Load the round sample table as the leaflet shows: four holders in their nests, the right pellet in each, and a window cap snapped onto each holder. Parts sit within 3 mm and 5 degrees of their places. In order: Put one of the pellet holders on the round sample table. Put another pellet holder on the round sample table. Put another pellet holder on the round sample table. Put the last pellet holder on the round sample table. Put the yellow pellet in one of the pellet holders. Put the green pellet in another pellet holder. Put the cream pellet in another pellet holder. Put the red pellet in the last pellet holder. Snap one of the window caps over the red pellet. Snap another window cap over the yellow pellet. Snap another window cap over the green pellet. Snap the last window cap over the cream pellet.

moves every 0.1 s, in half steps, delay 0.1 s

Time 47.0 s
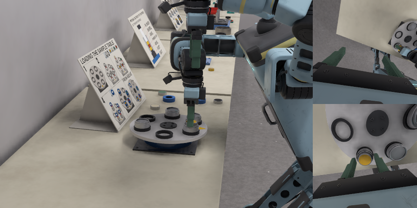C518 R532652659500600500510500600053e527600737 L528581583500600499501501600110e598550563

R500478500
R500460504e502470500
R498452520
R493454542500500500504
R489466570
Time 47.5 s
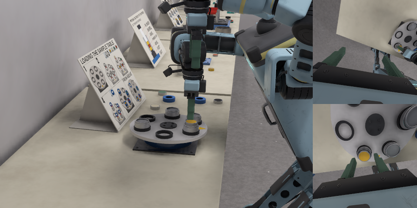C518 R532645661500600500510500600053e527595738 L528581583500600499501501600110e598550563

R486480592
R482492604
R482502606
R482510606e514508604
R482514606
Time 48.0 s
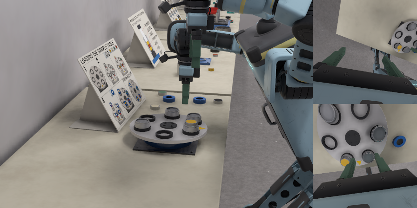C518 R528640685499600499510501600057e527595762 L527581583500600499501501600110e598550563

R482516606
R482520604
R482520604
R482520604
R482520604e553514585
